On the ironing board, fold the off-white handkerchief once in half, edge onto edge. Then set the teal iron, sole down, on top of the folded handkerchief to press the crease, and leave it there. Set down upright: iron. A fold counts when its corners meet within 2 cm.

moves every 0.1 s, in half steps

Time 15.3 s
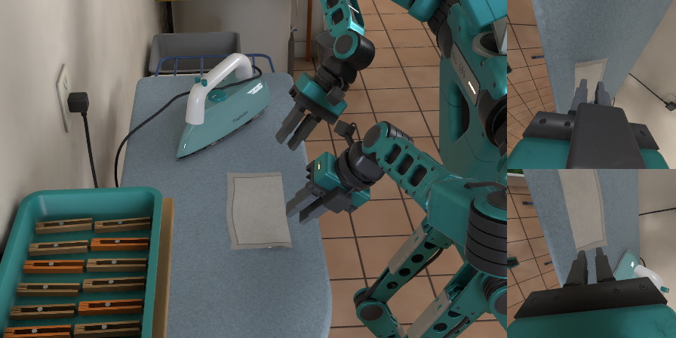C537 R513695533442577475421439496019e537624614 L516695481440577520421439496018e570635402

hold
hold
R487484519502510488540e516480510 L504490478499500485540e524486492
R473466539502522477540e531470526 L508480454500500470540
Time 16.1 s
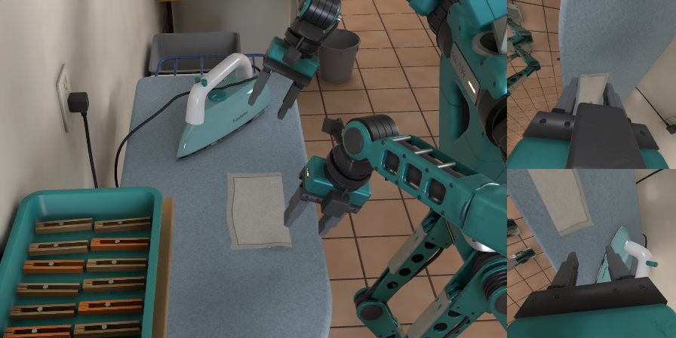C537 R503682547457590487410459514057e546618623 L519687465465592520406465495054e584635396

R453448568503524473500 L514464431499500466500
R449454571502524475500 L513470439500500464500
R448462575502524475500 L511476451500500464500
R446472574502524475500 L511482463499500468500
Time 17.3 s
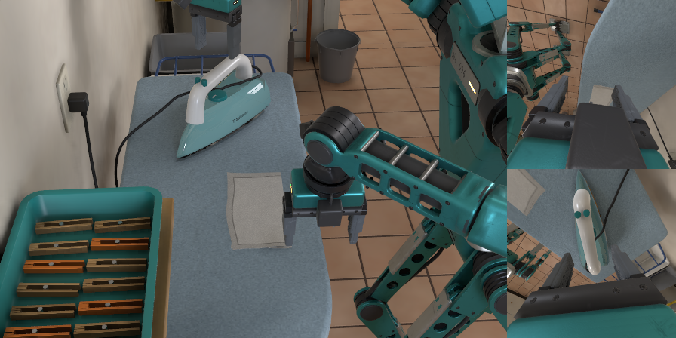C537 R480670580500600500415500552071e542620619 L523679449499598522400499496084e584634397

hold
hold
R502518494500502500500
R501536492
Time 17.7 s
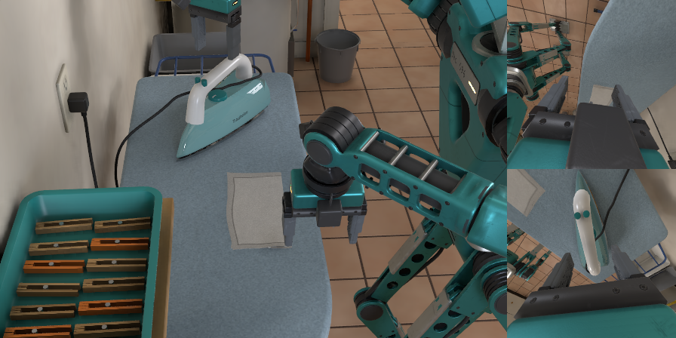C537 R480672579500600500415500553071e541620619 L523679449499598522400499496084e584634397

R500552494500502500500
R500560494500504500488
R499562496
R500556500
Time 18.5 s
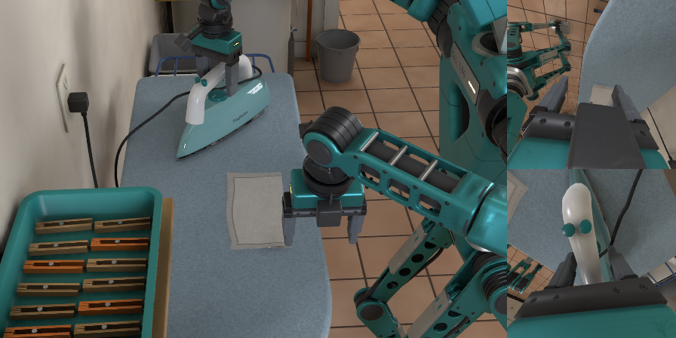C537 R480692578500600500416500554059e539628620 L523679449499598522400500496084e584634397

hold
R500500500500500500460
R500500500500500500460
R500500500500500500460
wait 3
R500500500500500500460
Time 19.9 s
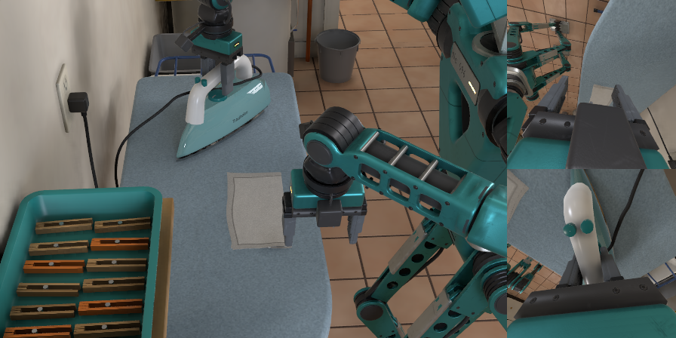C537 R480692578500600500416500554034e539628620 L523679449499598522400499496084e584634397

R500464500
R501440492499500502500
R504428482e507466487
R505428479
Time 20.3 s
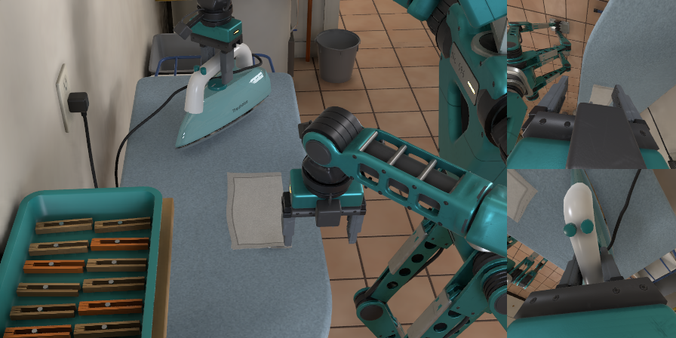C537 R480683576501600500416500554034e540624619 L522679449499598522400500496084e584634397

R507442481
R505464485
hold
hold
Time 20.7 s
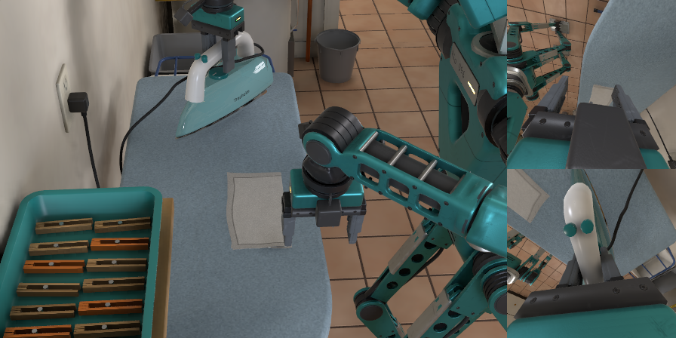C537 R481676574500600500416500554034e540621617 L522679449499598522400500496084e584634397

R500492500
hold
hold
R509492474499492502500
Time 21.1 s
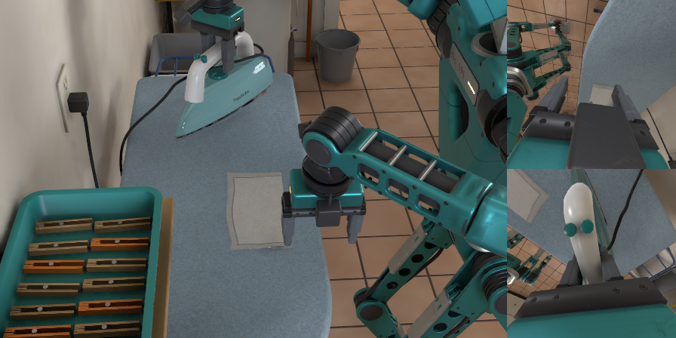C537 R481676574500600500416500554034e540621617 L522679449499598522400500496084e584634397

R516490448499482502500
R523490428498478499500
R525490422500478500500
R529492413500478500500
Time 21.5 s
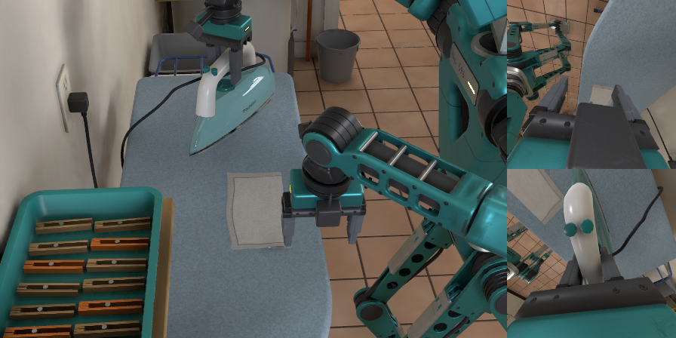C537 R485676562500600500410500543034e538620612 L522679449499598522400500496084e584634397

R531492407499480502500e484486450
R533492401498480499500e484486443
R531490401498478499500e483490439
R531492401499478502500e485492435
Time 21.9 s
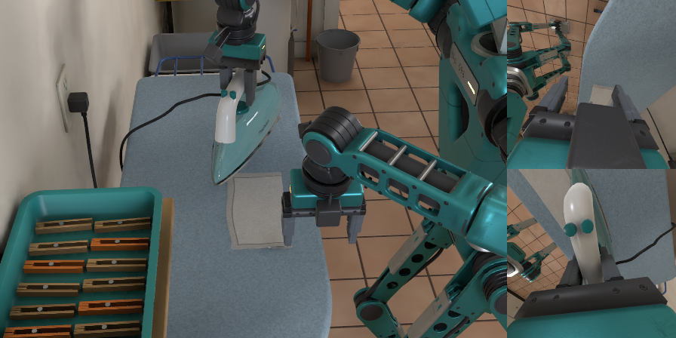C537 R492676538501600500403501525034e534618599 L522679449499598522400500496084e584634397

R532494403499480502500e486494431
R530500409500480500500e488500432
R527510418498478499500e490504437
R520526437497478501500
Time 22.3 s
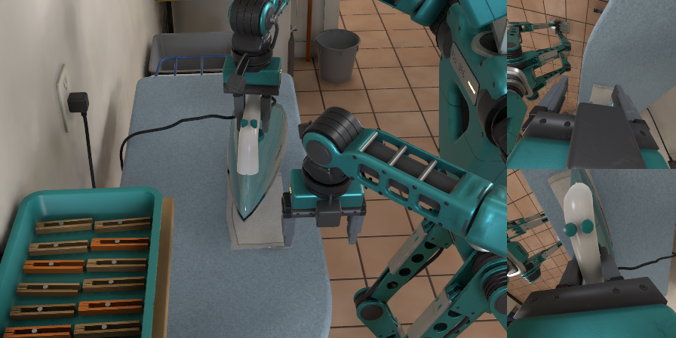C537 R499678518500600500400500509034e531619584 L522679449499598522400500496084e584634397

R515538459499480502500
R510540478500484500500
R507536487500488500500
R503524492500494500500
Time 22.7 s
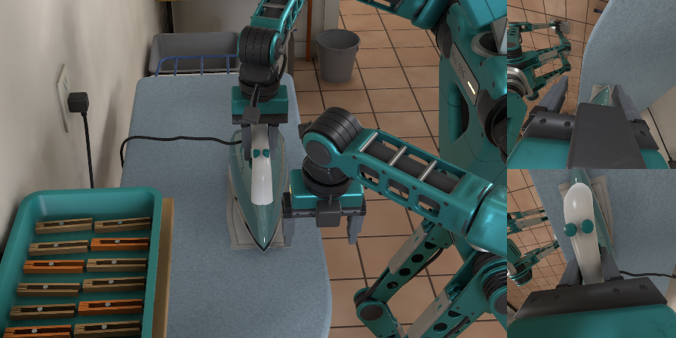C537 R501688512500600500400500496034e529623579 L522679449499598522400500496084e584634397

R504514495
R501504498
R502496501
hold
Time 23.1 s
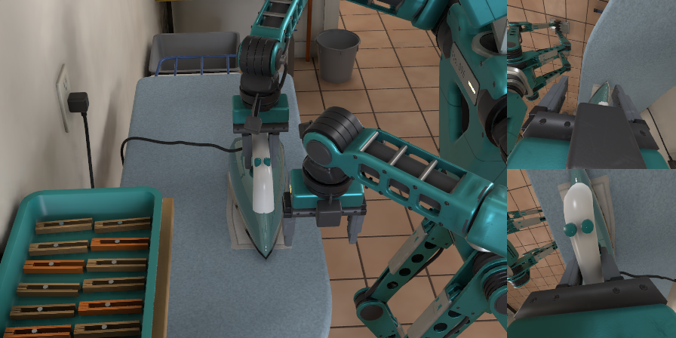C537 R501691511500600500400500496034e528625579 L522679449499598522400500496084e584634397

hold
hold
R502502501500500500518
hold
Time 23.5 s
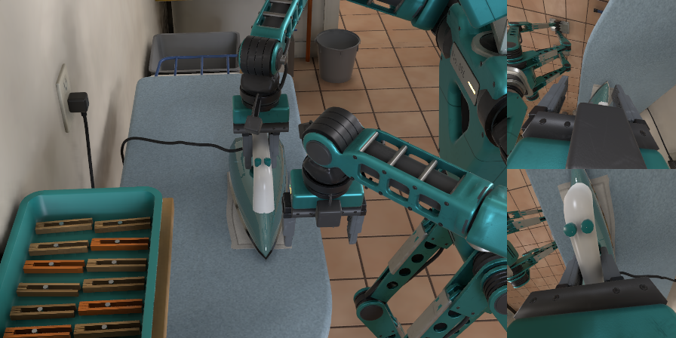C537 R501691511500600500400500496034e528625579 L523679449499598522400500496084e584634397

hold
hold
hold
hold
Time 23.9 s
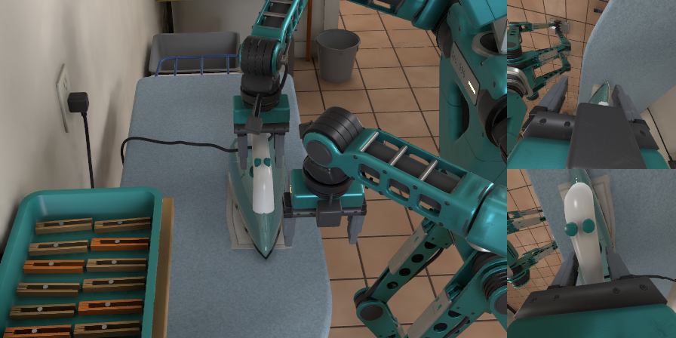C537 R501691511500600500400500496052e528625579 L523679449499598522400500496084e584634397

R500500500500500500523
R500480500
R500452500
R502428501
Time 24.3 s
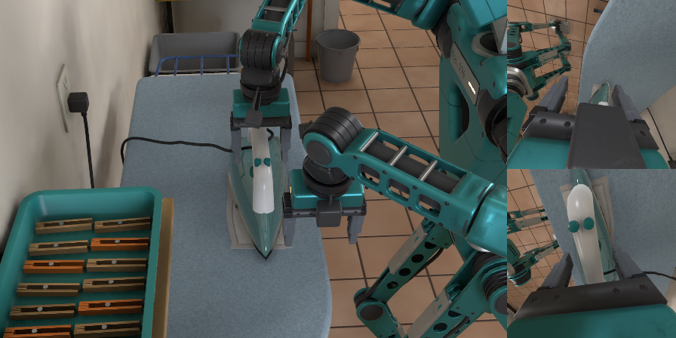C537 R501686511500600500400500496075e529623579 L523679449499598522400500496084e584634397

R506414500
R519412500
R532420501
R535436502
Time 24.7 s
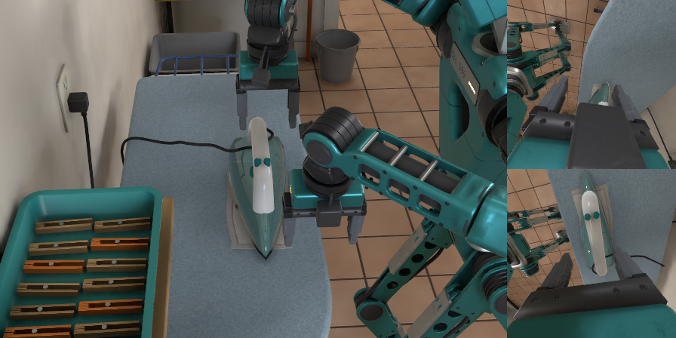C537 R505668511500600500400499496075e533615580 L523679449499598522400500496084e584634397

R534454501e518470502
R521476501e513480500 Le501492503
R506492500
hold
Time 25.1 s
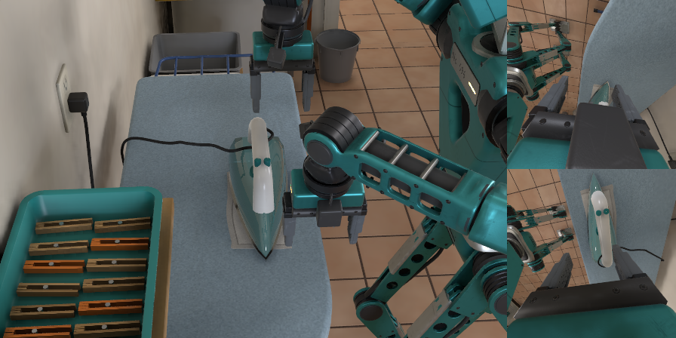C537 R510661512499600500400499496075e536610581 L523679449499598522400499496084e585633397

hold
hold
hold
hold
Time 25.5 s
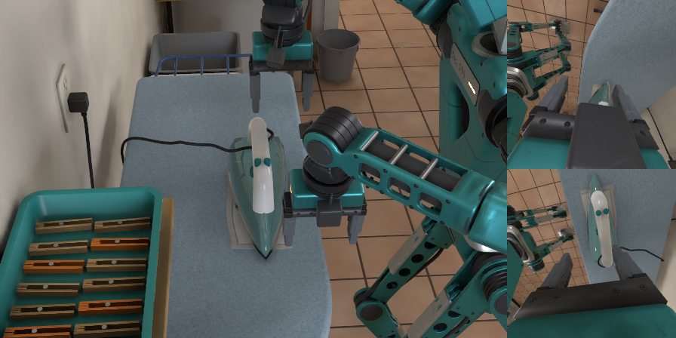C537 R510661512500600500400500496075e536610581 L523679449499598522400499496084e585633397

hold
hold
hold
hold
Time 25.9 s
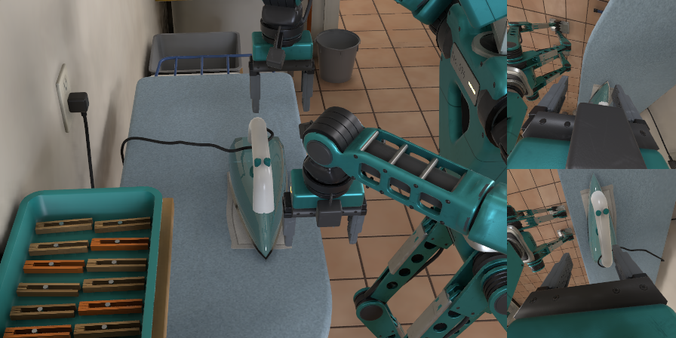C537 R510661512500600500400500496075e536611581 L523679449499598522400500496084e585633397

done
